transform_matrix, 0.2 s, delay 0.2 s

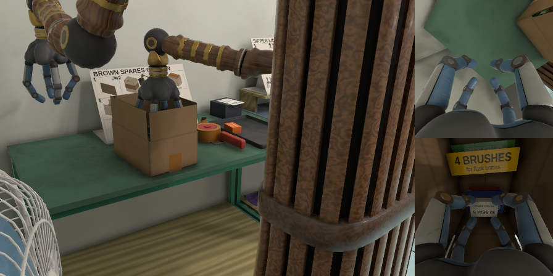R 545 27 920, 0 0 -100, -71 -70 0, 60, tips 0 -40 178, 39 -1 178, -1 40 177, -40 1 177. L 744 293 1033, 7 -2 -100, -9 -100 1, 50, tips 0 35 179, 35 0 179, 0 -35 179, -35 0 179. Base. Camera -439 622 1296, 73 -59 -33, -63 -78 1
right matrix: 0.700 -0.714 0.003 0.545 -0.714 -0.700 0.001 0.027 0.001 -0.003 -1.000 0.920; gripper: 0.060; thumb: 0.000 -0.040 0.178; index: 0.039 -0.001 0.178; middle: -0.001 0.040 0.177; ring: -0.040 0.001 0.177
left matrix: 0.994 -0.090 0.069 0.744 -0.089 -0.996 -0.017 0.293 0.070 0.011 -0.997 1.033; gripper: 0.050; thumb: 0.000 0.035 0.179; index: 0.035 0.000 0.179; middle: 0.000 -0.035 0.179; ring: -0.035 0.000 0.179
base: 0.000 0.000 0.000

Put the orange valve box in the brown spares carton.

right matrix: 0.700 -0.714 0.002 0.545 -0.714 -0.700 0.001 0.027 0.001 -0.002 -1.000 0.920; gripper: 0.091; thumb: 0.000 -0.055 0.179; index: 0.055 -0.001 0.179; middle: 0.000 0.055 0.179; ring: -0.055 0.000 0.179
left matrix: 0.994 -0.090 0.068 0.744 -0.089 -0.996 -0.016 0.293 0.069 0.010 -0.998 1.033; gripper: 0.051; index: 0.036 0.000 0.179
